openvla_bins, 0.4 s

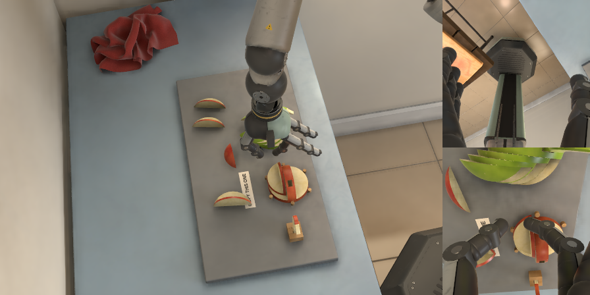R 100 8 1426, 7 55 83, 99 -12 -1, 17, tips 0 -18 145, 23 100 131, 0 16 147, -23 100 131. L 379 269 911, 8 54 84, -82 -44 36, 126, tips 0 76 145, 23 -74 147, 0 -74 147, -23 -74 147. Base. Camera 1270, -8 -54 -84

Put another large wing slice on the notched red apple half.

122 118 105 132 158 172 35 128 128 128 128 128 128 128 128 128 128 128 128 128 128 128 128 128 128 255 128 128 128 128 128 128 128 128 128 128 128 128 128 128 128
